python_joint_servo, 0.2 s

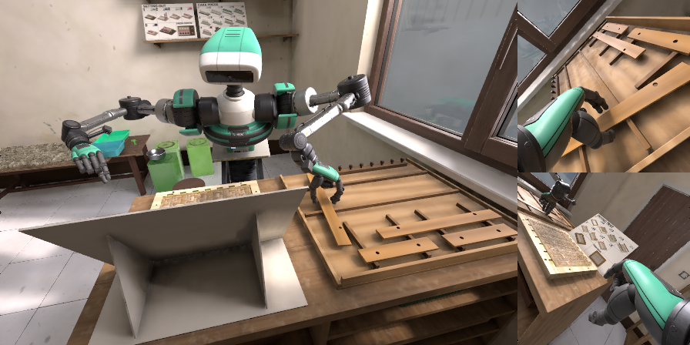R joints 107 122 -87 113 151 -55 -71, 419 -434 113, 36 32 -88, 66 58 48, 50, tips 15 2 124, 15 91 125, 6 44 74, -9 40 66, -21 40 59. L joints 135 44 -120 108 84 -105 145, 527 257 34, 0 0 -100, -4 -100 0, 42, tips 15 -18 124, 24 -75 125, 6 -76 125, -10 -40 66, -21 -39 60. Torso joints 107. Base. Camera 1102 19 476, -87 5 -49, 9 100 -4
right.servo_j([1.866, 2.131, -1.527, 1.964, 2.634, -0.964, -1.240])
right.gripper.move(0.050)
right.move_thumb(0.015, 0.002, 0.124)
right.move_index(0.015, 0.091, 0.125)
right.move_middle(0.006, 0.044, 0.074)
right.move_ring(-0.009, 0.040, 0.066)
right.move_little(-0.021, 0.040, 0.059)
left.servo_j([2.353, 0.767, -2.091, 1.885, 1.467, -1.830, 2.530])
left.gripper.move(0.042)
left.move_thumb(0.015, -0.018, 0.124)
left.move_index(0.024, -0.075, 0.125)
left.move_middle(0.006, -0.076, 0.125)
left.move_ring(-0.010, -0.040, 0.066)
left.move_little(-0.021, -0.039, 0.060)
torso.move(0.107)
base.move(0.000, 0.000, 0.000)

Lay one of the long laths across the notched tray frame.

right.move_middle(0.006, 0.044, 0.075)
left.servo_j([2.344, 0.763, -2.096, 1.886, 1.455, -1.827, 2.541])
left.move_thumb(0.015, -0.019, 0.124)
left.move_index(0.024, -0.076, 0.126)
